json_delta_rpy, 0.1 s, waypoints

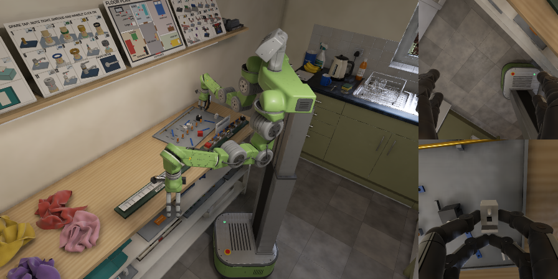R 318 -692 940, 0 -1 -100, -61 -80 0, 16, tips 18 -14 147, 18 18 147, -18 6 143, -18 -5 143. L 480 420 1147, 0 0 -100, 0 -100 0, 126, tips 18 74 147, 18 -74 147, -18 -74 147, -18 74 147. Base. Camera 411 1206 2068, -6 -80 -60, -100 4 5

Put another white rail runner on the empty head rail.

{"right": {"position": {"x": 24.0, "y": 78.1, "z": 11.6}, "rotation": {"roll": 0.4, "pitch": 0.2, "yaw": 0.5}, "grip": 0.01, "thumb": {"thumb_x": 0.0, "thumb_y": 22.7, "thumb_z": -11.1}, "index": {"index_x": 0.0, "index_y": -33.5, "index_z": -17.6}, "middle": {"middle_x": 0.0, "middle_y": -20.1, "middle_z": -11.1}, "ring": {"ring_x": 0.0, "ring_y": 20.2, "ring_z": -11.5}}, "left": {"position": {"x": 0.3, "y": 0.8, "z": -0.3}, "rotation": {"roll": -0.1, "pitch": -0.1, "yaw": 0.0}}, "base": {"forward": 0.5, "left": 0.1, "turn_left": 0.1}}
